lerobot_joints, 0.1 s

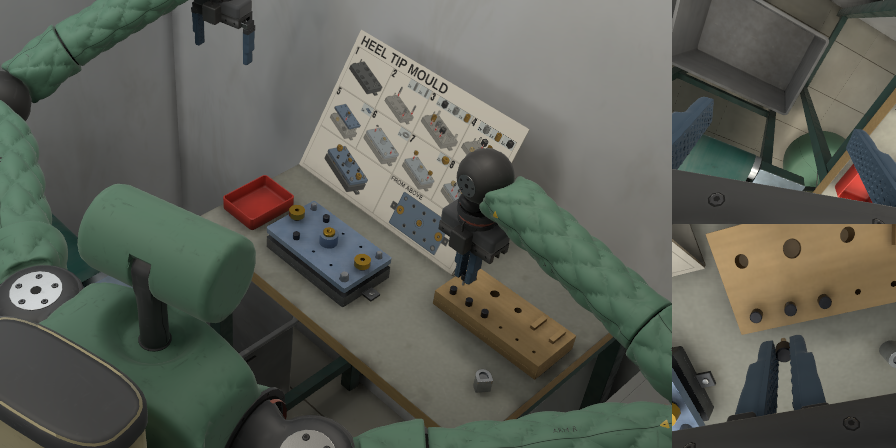R joints 106 57 -87 127 -73 98 -95, 584 -219 111, 0 0 -100, -24 -97 0, 12. L joints 94 56 -67 90 92 -116 34, 797 453 189, 0 0 -100, 0 -100 0, 110. Torso joints 449. Camera -594 -631 1283, 65 37 -66, 54 -84 6
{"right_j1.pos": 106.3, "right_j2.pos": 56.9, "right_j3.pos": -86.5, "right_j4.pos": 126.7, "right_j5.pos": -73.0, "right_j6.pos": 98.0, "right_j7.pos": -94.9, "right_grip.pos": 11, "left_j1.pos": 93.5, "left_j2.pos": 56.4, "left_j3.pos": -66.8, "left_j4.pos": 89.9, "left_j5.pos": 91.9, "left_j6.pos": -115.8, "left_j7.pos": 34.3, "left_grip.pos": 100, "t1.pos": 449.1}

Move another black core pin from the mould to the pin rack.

{"right_j1.pos": 106.2, "right_j2.pos": 61.8, "right_j3.pos": -86.4, "right_j4.pos": 127.2, "right_j5.pos": -73.4, "right_j6.pos": 99.3, "right_j7.pos": -99.2, "right_grip.pos": 0, "left_j1.pos": 93.6, "left_j2.pos": 56.4, "left_j3.pos": -66.8, "left_j4.pos": 89.8, "left_j5.pos": 91.9, "left_j6.pos": -115.9, "left_j7.pos": 34.3, "left_grip.pos": 100, "t1.pos": 448.4}
